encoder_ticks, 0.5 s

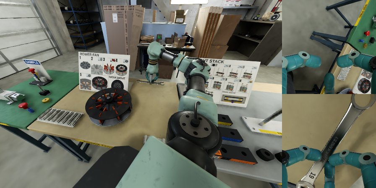R joints 84 85 -74 83 133 -125 107, 375 -619 85, 0 1 -100, 42 -91 -1, 11, tips 0 -23 134, 6 5 133, -7 5 133. L joints 83 63 -46 116 124 -117 -91, 506 316 242, 54 -19 -82, 84 8 54, 30, tips 0 23 132, 20 -12 132, -20 -11 133. Torso joints 227. Base. Head -54 40. Camera 74 -70 492, 45 -61 -65, -81 -59 0
3007,3016,1207,2990,3557,627,3262,11,0,-23,134,6,5,133,-7,5,133,2993,2767,1521,3364,3459,722,1013,30,0,23,132,20,-12,132,-20,-11,133,227,0,0,2048,1435,2507

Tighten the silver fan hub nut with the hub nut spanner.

3087,2919,1181,3148,3671,544,3589,0,0,-16,131,2,1,129,-3,1,129,2990,2768,1523,3366,3456,725,1012,30,0,24,132,20,-12,132,-20,-11,133,228,0,0,2048,1436,2507
